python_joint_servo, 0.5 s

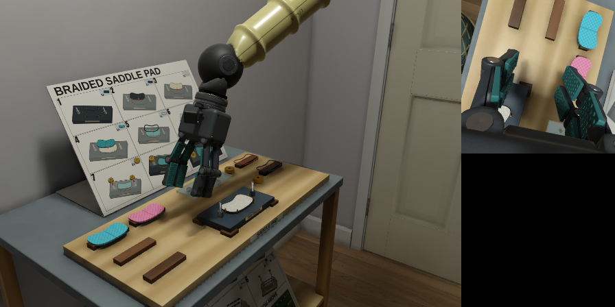R joints 123 56 36 121 109 35 -32, 634 -219 110, 10 43 -90, 97 -23 0, 60. Torso joints 654. Camera 262 397 460, 39 -84 -37, -91 -41 0
arm.servo_j([2.140, 0.970, 0.626, 2.109, 1.903, 0.609, -0.566])
arm.gripper.move(0.060)
torso.move(0.654)

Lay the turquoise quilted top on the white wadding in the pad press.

arm.servo_j([2.007, 0.749, 0.763, 1.920, 2.029, 0.572, -0.566])
